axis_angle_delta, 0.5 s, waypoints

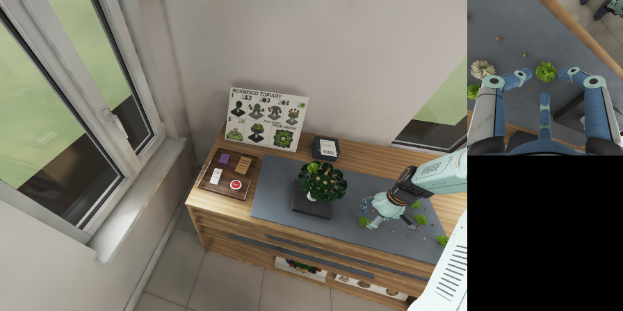R 485 -211 857, 0 0 -100, -9 100 0, 49, tips 0 -33 147, 28 16 147, -28 16 147. Base. Head 15 48. Camera 44 230 1570, 65 17 -74, 26 -97 0

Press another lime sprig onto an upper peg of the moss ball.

position: 0.0 0.1 -2.6; gripper: 4.9; thumb: 0.0 0.0 0.0; index: -0.1 0.0 0.0; middle: 0.1 0.0 0.0
base: 0.0 0.0 0.0
